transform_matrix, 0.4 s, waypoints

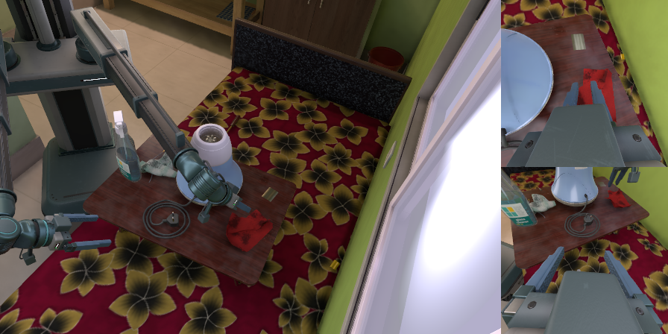R 842 124 342, -24 75 -62, 96 30 -1, 80. L 835 540 294, -14 56 -82, 84 51 20, 24. Camera 1436 264 1245, -60 28 -75, 31 94 10
right matrix: -0.176 0.955 -0.237 0.842 0.593 0.295 0.749 0.124 0.786 -0.008 -0.619 0.342; gripper: 0.080
left matrix: -0.531 0.836 -0.138 0.835 0.657 0.510 0.555 0.540 0.534 0.204 -0.820 0.294; gripper: 0.024

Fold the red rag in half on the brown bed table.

right matrix: -0.177 0.955 -0.236 0.842 0.594 0.295 0.749 0.124 0.785 -0.008 -0.619 0.342
left matrix: -0.282 0.950 -0.133 0.817 0.868 0.312 0.386 0.513 0.408 -0.007 -0.913 0.271
